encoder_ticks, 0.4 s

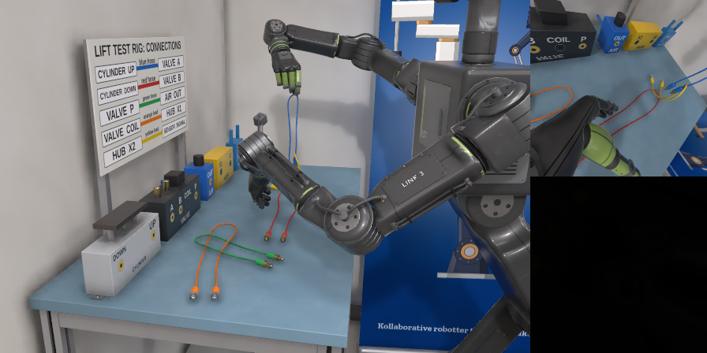R joints 132 70 -122 72 145 -111 -86, 369 -420 302, -14 9 -99, -18 98 12, 0, tips 18 39 107, 19 52 109, 7 45 63, -10 43 56, -22 42 51. L joints 51 1 -50 78 73 -78 51, 411 -170 102, -70 -50 -51, -71 52 48, 96, tips 15 12 123, 21 -106 124, 4 -106 125, -13 -107 122, -28 -104 102. Torso joints 447. Base. Camera 449 1017 487, 1 -96 -29, -100 -1 0
3547,2843,661,2868,3701,781,1074,0,18,39,107,19,52,109,7,45,63,-10,43,56,-22,42,51,2623,2060,1479,2940,2879,1165,2626,96,15,12,123,21,-106,124,4,-106,125,-13,-107,122,-28,-104,102,447,0,0,2048

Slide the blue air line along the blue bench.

3559,2886,689,2855,3698,824,1053,0,18,48,103,20,44,104,7,45,63,-10,43,56,-21,42,51,2623,2060,1479,2940,2879,1164,2626,96,15,12,123,21,-106,124,4,-106,125,-13,-107,122,-28,-104,102,447,0,0,2048
